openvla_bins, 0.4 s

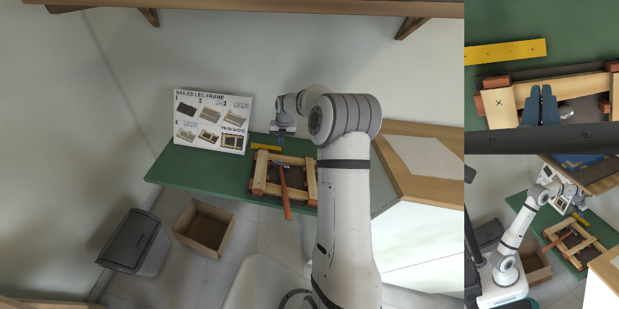R 241 -64 842, 13 60 79, 97 10 -24, 2. Base. Head 29 47. Camera 1508, 0 -68 -73

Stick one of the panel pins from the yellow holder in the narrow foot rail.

109 113 177 133 115 135 0 128 128 128 128 128
